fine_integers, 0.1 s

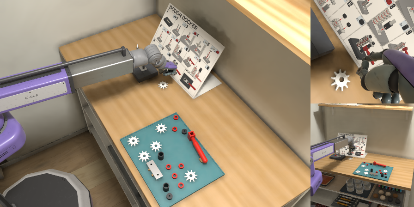R 806 -239 75, -11 -12 -99, 99 9 -13, 0, tips 32 78 94, 29 111 116, 5 28 74, -8 26 70, -18 28 64. Base. Camera 29 -940 1172, 45 44 -78, 70 -71 0
80591,-23878,7484,-20992,-23216,2657,0,3244,7837,9401,2894,11060,11583,525,2848,7412,-814,2611,6999,-1834,2832,6390,0,0,0

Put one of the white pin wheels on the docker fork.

80967,-23165,7861,-22612,-21748,1721,0,3235,7848,9397,2889,11055,11586,521,2845,7397,-831,2599,6860,-1840,2935,6464,0,0,0
